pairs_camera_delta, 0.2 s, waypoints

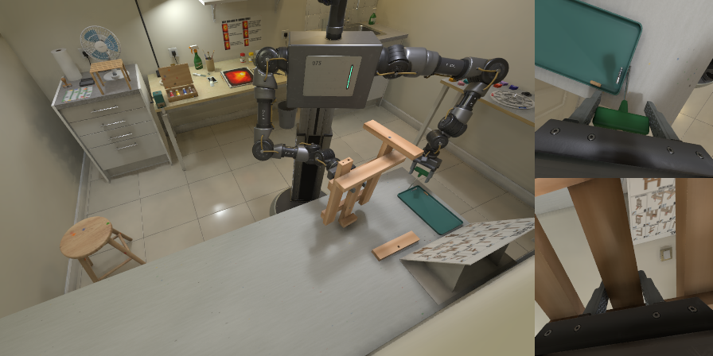R 359 34 956, 50 61 -61, 86 -38 33, 48. L 777 -11 1235, -2 80 60, -52 -52 68, 76. Base. Camera 975, -2 -69 -73

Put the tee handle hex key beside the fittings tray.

R: position x=+0 y=+4 z=+3 rotation rx=+0.4 ry=-0.3 rz=+0.3 grip=-10 | L: position x=+9 y=+14 z=-10 rotation rx=+7.5 ry=+8.4 rz=-6.1 grip=-10 | base forward=+0 left=+0 turn_left=+0.0
